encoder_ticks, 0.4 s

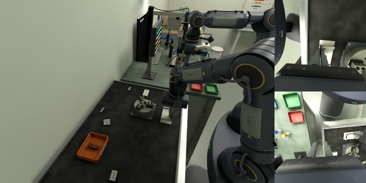R joints -5 16 20 85 -23 89 12, 434 -160 1150, 0 1 -100, -27 96 1, 25. L joints -28 25 -2 110 -21 56 -34, 389 82 986, 0 0 -100, 96 28 0, 4. Torso joints 522. Base. Camera 260 633 1530, 41 -68 -60, -85 -53 3
1987,2234,2276,3014,1783,3057,2180,25,1731,2330,2021,3300,1810,2684,1656,4,522,0,0,2048

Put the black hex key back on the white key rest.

1987,2235,2276,3013,1783,3057,2180,25,1734,2337,2020,3306,1807,2669,1658,0,522,0,0,2048
